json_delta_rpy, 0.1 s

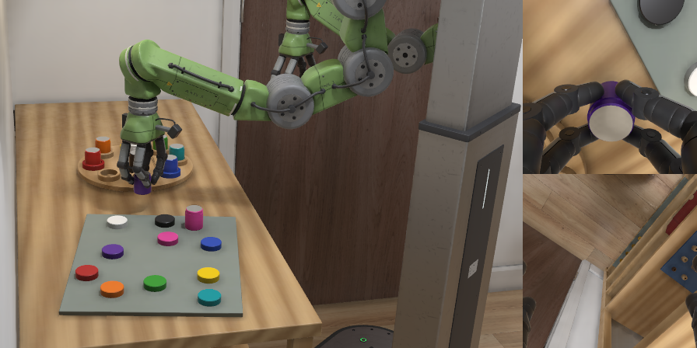R 410 -97 140, 0 0 -100, 0 100 0, 126, tips 18 -74 147, 18 74 147, -18 74 147, -18 -74 147. L 388 483 72, 0 1 -100, -14 99 1, 8, tips 20 11 144, 18 -13 145, -18 -13 145, -18 15 145. Base. Camera -798 1706 802, 54 -75 -39, -80 -60 5

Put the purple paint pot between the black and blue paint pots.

{"left": {"position": {"x": 17.5, "y": -15.7, "z": 0.7}, "rotation": {"roll": 0.0, "pitch": -0.1, "yaw": -3.3}, "grip": 0.00}}
